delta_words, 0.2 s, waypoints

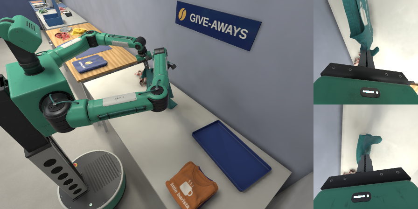R 58 639 935, 19 97 14, -46 22 -86, 2. L -79 645 1110, 18 97 16, -94 22 -25, 2. Base. Camera 950, 0 69 73, 100 0 0

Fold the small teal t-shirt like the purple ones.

R left 19 down 26 near 16 tipnear 2 ccw 4 tipleft 1 open 2 L left 20 down 24 near 15 cw 4 tipleft 2 close 2 B500500500
